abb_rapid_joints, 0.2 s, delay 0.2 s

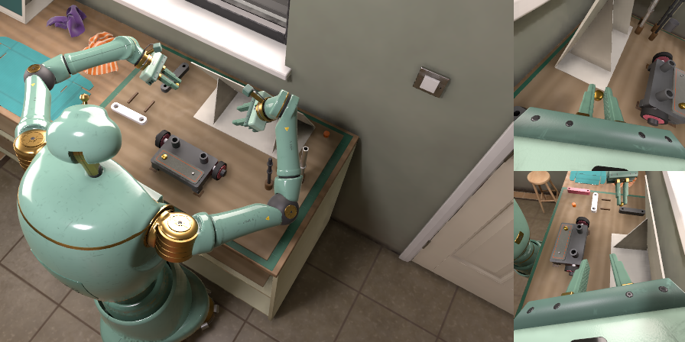R joints 76 37 -34 92 -117 118 82, 530 -145 1070, -4 72 -70, 95 25 21, 38. L joints 88 51 -80 87 135 -62 145, 601 173 950, 22 -73 -64, -96 -28 0, 17. Torso joints 259. Base. Camera -167 -631 2248, 41 25 -88, 52 -85 0
T_ROB_R: MoveAbsJ [75.7,36.7,-34.5,92.4,-117.2,118.5,82.2], vmax, fine, tool0;
T_ROB_R: g_MoveTo 38.0;
T_ROB_L: MoveAbsJ [87.9,51.1,-80.0,86.7,135.3,-61.6,144.8], vmax, fine, tool0;
T_ROB_L: g_MoveTo 16.9;
Set_torso [259.1];
Set_base [0.0,0.0,0.0];

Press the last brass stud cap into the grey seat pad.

T_ROB_L: MoveAbsJ [87.3,48.6,-80.6,98.9,135.1,-63.4,145.0], vmax, fine, tool0;
T_ROB_L: g_MoveTo 0.1;
Set_base [0.0,-0.1,0.0];
